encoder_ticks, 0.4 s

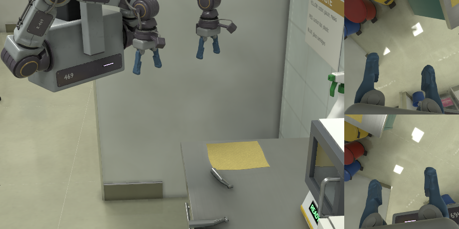R joints 152 -9 64 89 50 -62 16, 308 44 265, 0 0 -100, 0 -100 0, 72. L joints 168 -13 -41 121 -31 -54 -13, 298 332 242, 0 0 -100, 0 -100 0, 72. Torso joints 533. Base. Camera 1412 -947 773, -65 64 -41, 71 71 -1
3782,1948,2774,3058,2611,1342,2233,72,3959,1899,1585,3429,1695,1438,1897,72,533,0,0,2048

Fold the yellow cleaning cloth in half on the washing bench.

3781,1949,2775,3057,2611,1343,2234,72,3958,1899,1585,3426,1695,1436,1897,72,533,57,-87,2216
